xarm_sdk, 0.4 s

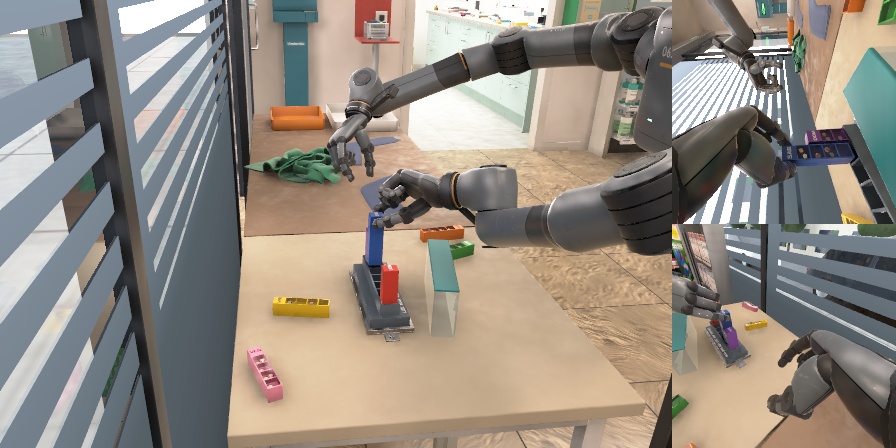R 605 -338 152, -27 39 -88, 82 57 1, 28, tips 17 16 123, 26 76 125, 6 44 75, -13 40 67. L 585 -101 149, 85 4 -53, -21 94 -26, 7, tips 16 -29 123, 25 -61 125, 6 -45 64, -14 -42 56. Base. Camera 693 850 552, -3 -91 -40, -100 3 1
right.set_servo_cartesian([604.9, -338.1, 152.1, 179.6, -28.1, 125.3])
right.set_gripper_position(246)
right.move_thumb(16.8, 15.7, 123.4)
right.move_index(26.2, 76.3, 124.9)
right.move_middle(5.6, 43.8, 74.6)
right.move_ring(-13.1, 40.3, 66.7)
left.set_servo_cartesian([584.7, -100.8, 148.8, -154.0, 54.0, -146.0])
left.set_gripper_position(65)
left.move_thumb(16.4, -29.0, 123.5)
left.move_index(24.7, -60.7, 124.6)
left.move_middle(5.6, -45.0, 63.6)
left.move_ring(-13.5, -42.4, 56.3)
base.move(0.0, 0.0, 0.0)

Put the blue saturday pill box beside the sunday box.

right.set_gripper_position(244)
right.move_thumb(16.9, 15.5, 123.4)
right.move_index(25.9, 76.4, 124.9)
right.move_middle(5.6, 43.8, 74.7)
right.move_ring(-13.2, 40.4, 66.2)
left.set_servo_cartesian([584.6, -100.6, 146.4, -154.0, 54.0, -146.0])
left.set_gripper_position(0)
left.move_thumb(19.7, -44.7, 119.2)
left.move_index(23.8, -46.8, 119.3)
left.move_middle(5.6, -45.1, 63.6)
left.move_ring(-13.3, -42.1, 57.0)
